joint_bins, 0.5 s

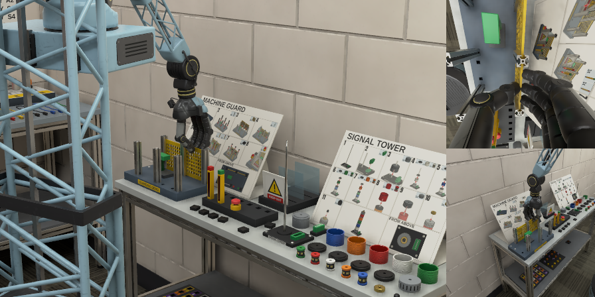R joints -29 78 -23 78 42 25 8, 815 162 148, 13 -6 -99, 92 -36 15, 0, tips 0 -12 175, 30 9 178, 0 9 178, -30 9 178. Torso joints 851. Camera -1179 -1018 802, 85 45 -28, 47 -88 0

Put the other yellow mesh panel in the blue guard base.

128 130 128 126 128 128 128 0 128 109 138 128 139 133 128 138 132 128 140 133 128
